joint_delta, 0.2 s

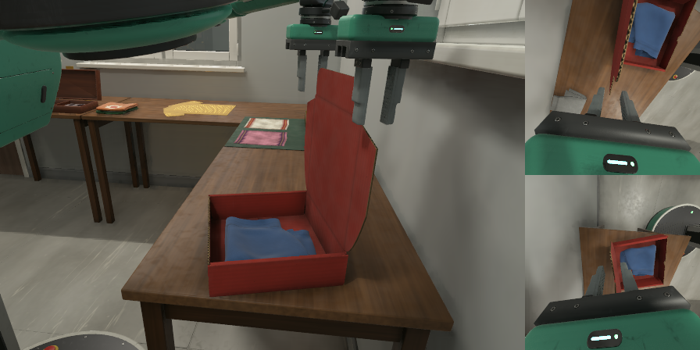R joints 93 28 -81 79 -90 100 -42, 681 -149 310, 0 0 -100, -100 -6 0, 30. L joints 98 31 -89 84 96 -95 -33, 662 151 309, 0 0 -100, -100 -6 0, 30. Torso joints 653. Base. Camera 487 -577 404, 9 92 -39, 100 -9 2

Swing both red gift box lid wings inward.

R496499497503497497504497 L496497499497497503500496 B500500500
